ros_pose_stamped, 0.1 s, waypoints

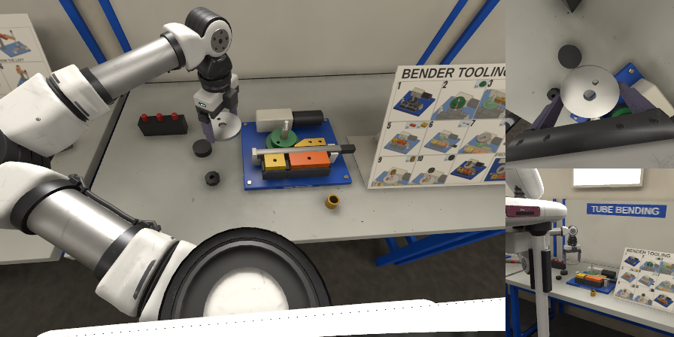R 658 47 111, 1 1 -100, 84 -54 0, 100. Base. Head -4 56. Camera 241 -5 514, 56 -4 -83, -7 -100 0
pose: {position: {x: 0.6583, y: 0.0469, z: 0.1105}, orientation: {x: -0.876, y: -0.482, z: -0.006, w: 0.001}}
gripper: {position: 0.0996}
base: {forward: 0.0000, left: 0.0000, turn_left: 0.000}
head: {pan: -0.069, tilt: 0.979}

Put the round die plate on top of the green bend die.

pose: {position: {x: 0.6511, y: -0.0281, z: 0.1378}, orientation: {x: -0.584, y: -0.812, z: -0.005, w: 0.002}}
gripper: {position: 0.0856}
base: {forward: 0.0004, left: 0.0000, turn_left: 0.000}
head: {pan: -0.076, tilt: 0.970}
